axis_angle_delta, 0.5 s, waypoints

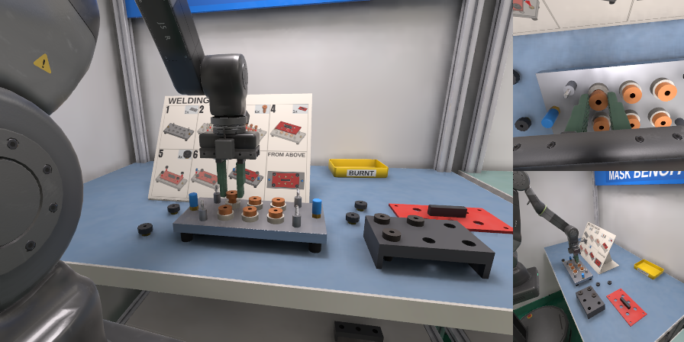R 469 -15 74, 0 0 -100, 11 -99 0, 25. Base. Camera -9 -212 265, 92 28 -28, 28 -96 -2

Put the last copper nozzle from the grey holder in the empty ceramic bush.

position: 0.0 0.0 -1.2; rotation: -0.11 0.99 0.00 0.1; gripper: 4.0
base: 0.0 0.0 0.0
